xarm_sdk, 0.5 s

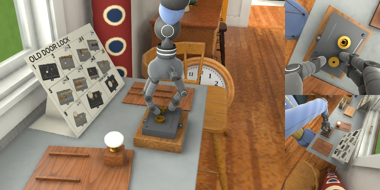R 655 -129 86, 1 1 -100, 99 16 1, 32, tips 0 -28 176, 15 27 178, -15 26 178. Base. Camera 760 706 580, -4 -88 -47, -100 4 0
arm.set_servo_cartesian([654.9, -128.7, 85.8, 179.6, -0.3, 99.0])
arm.set_gripper_position(176)
arm.move_thumb(0.0, -27.7, 176.4)
arm.move_index(15.2, 26.5, 177.6)
arm.move_middle(-15.2, 26.2, 178.1)
base.move(0.0, 0.0, 0.0)

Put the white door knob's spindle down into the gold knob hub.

arm.set_servo_cartesian([664.5, -118.5, 138.8, 174.2, 0.2, 105.4])
arm.set_gripper_position(318)
arm.move_thumb(0.0, -42.8, 176.4)
arm.move_index(15.2, 41.4, 177.6)
arm.move_middle(-15.2, 41.2, 178.1)
base.move(-0.1, 0.1, 0.0)
